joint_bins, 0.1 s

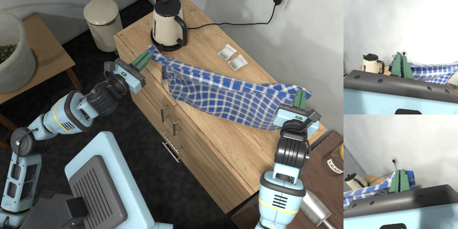R joints 35 119 32 69 99 -45 -170, 584 -634 946, 95 -24 -18, -24 -97 1, 2. L joints 157 -3 -73 61 45 -45 -126, 674 -160 941, 84 -54 2, -54 -84 0, 4. Torso joints 205. Camera 121 -319 1767, 39 6 -92, 12 -99 -2

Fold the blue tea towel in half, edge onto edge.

129 130 130 126 128 130 127 0 130 126 132 124 127 128 126 0 128
